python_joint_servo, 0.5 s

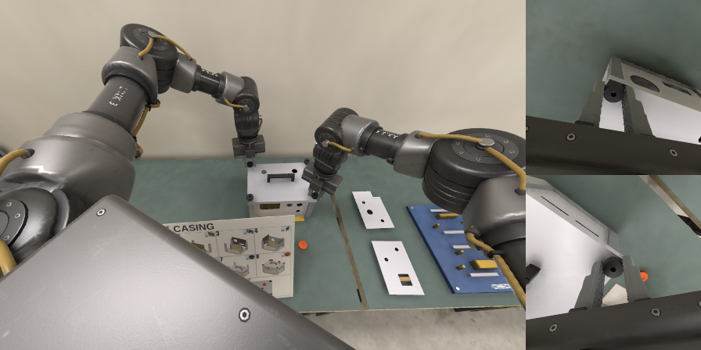R joints 88 -15 -111 60 -72 9 -5, 532 65 155, 0 0 -100, -14 -99 0, 24. L joints 99 37 -127 91 -59 7 4, 545 339 155, -1 0 -100, 65 -76 0, 24. Torso joints 894. Base. Camera 116 38 734, 54 31 -78, 49 -87 0
right.servo_j([1.544, -0.256, -1.931, 1.050, -1.251, 0.149, -0.092])
right.gripper.move(0.024)
left.servo_j([1.721, 0.643, -2.211, 1.593, -1.022, 0.114, 0.077])
left.gripper.move(0.024)
torso.move(0.894)
base.move(0.000, 0.000, 0.000)

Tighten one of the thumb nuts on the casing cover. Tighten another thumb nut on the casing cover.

right.servo_j([1.534, -0.251, -1.910, 1.045, -1.265, 0.132, 1.092])
right.gripper.move(0.013)
left.servo_j([1.719, 0.646, -2.208, 1.588, -1.020, 0.113, -1.123])
left.gripper.move(0.013)
